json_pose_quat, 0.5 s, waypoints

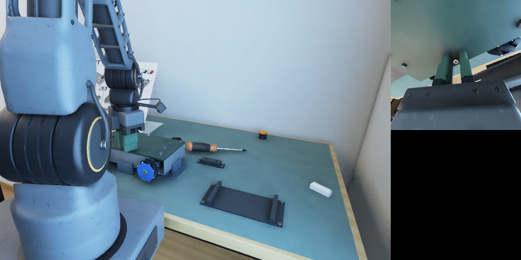R 355 72 82, 1 1 -100, -51 -86 -1, 17. Base. Camera -190 -256 362, 91 23 -35, 26 -97 3
{"arm": {"position": [0.355, 0.072, 0.082], "rotation": [0.006, -0.964, 0.265, -0.004], "gripper": 0.017}, "base": [0.000, 0.000, 0.000]}

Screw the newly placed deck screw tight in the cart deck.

{"arm": {"position": [0.354, 0.072, 0.082], "rotation": [0.006, -0.964, 0.266, -0.005], "gripper": 0.011}}
